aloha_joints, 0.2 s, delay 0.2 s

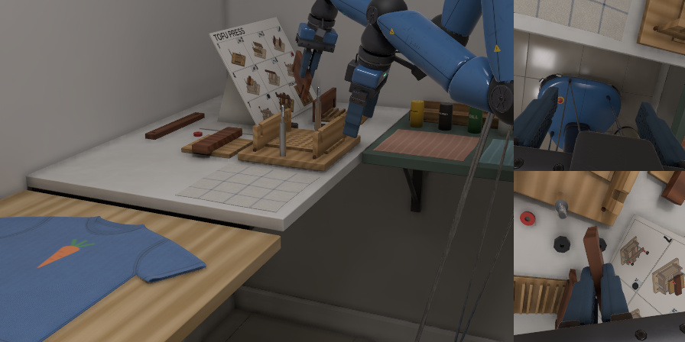R joints 9 18 96 0 -96 47, 591 -301 166, 29 -5 -96, 80 56 21, 11. L joints -31 -21 135 0 -97 33, 318 78 155, 26 -14 -96, 3 -99 16, 94. Torso joints 789. Base. Camera -119 1388 506, 43 -85 -32, -89 -45 -1
[-0.533, -0.367, 2.363, -0.008, -1.698, 0.579, 1.00, 0.163, 0.307, 1.671, -0.005, -1.677, 0.821, 0.12, 0.789, 0.000, 0.000, 0.000]

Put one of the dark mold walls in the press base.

[-0.533, -0.367, 2.363, -0.007, -1.697, 0.579, 1.00, -0.059, 0.208, 1.825, 0.005, -1.715, 0.505, 0.00, 0.789, 0.000, 0.000, 0.000]
